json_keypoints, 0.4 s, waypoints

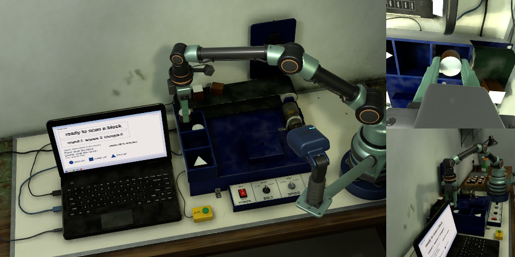R 522 207 95, 0 0 -100, 71 -71 0, 33. Camera -322 1237 1482, 42 -53 -74, -82 -58 -5
{"arm": {"points": [521.7, 206.9, 215.1, 502.8, 225.7, 95.1, 540.3, 188.0, 95.1]}}

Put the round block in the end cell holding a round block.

{"arm": {"points": [520.5, 206.5, 195.0, 513.7, 214.2, 75.0, 527.8, 200.0, 75.0]}}
